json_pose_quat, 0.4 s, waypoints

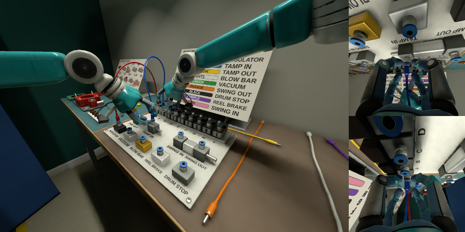R 664 39 78, 47 45 -76, -9 88 46, 32, tips 0 -21 123, 21 0 123, 0 24 124, -24 0 123. L 538 89 75, 36 -53 -76, 28 84 -46, 32, tips 0 22 123, 21 0 123, 0 -24 123, -23 0 123. Base. Head 0 25. Camera 169 0 249, 91 0 -43, 0 -100 0
{"right": {"position": [0.664, 0.039, 0.078], "rotation": [0.244, 0.013, 0.939, 0.241], "gripper": 0.032, "thumb": [0.000, -0.021, 0.123], "index": [0.021, 0.000, 0.123], "middle": [0.000, 0.024, 0.124], "ring": [-0.024, 0.000, 0.123]}, "left": {"position": [0.538, 0.089, 0.075], "rotation": [0.219, 0.089, 0.935, -0.264], "gripper": 0.032, "thumb": [0.000, 0.022, 0.123], "index": [0.021, 0.000, 0.123], "middle": [0.000, -0.024, 0.123], "ring": [-0.023, 0.000, 0.123]}, "base": [0.000, 0.000, 0.000], "head": [-0.001, 0.438]}

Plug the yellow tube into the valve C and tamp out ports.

{"right": {"thumb": [0.000, -0.022, 0.123], "index": [0.022, 0.000, 0.123], "middle": [0.000, 0.023, 0.124], "ring": [-0.022, 0.000, 0.123]}, "left": {"position": [0.538, 0.090, 0.075], "index": [0.023, 0.000, 0.123], "middle": [0.000, -0.023, 0.123]}}
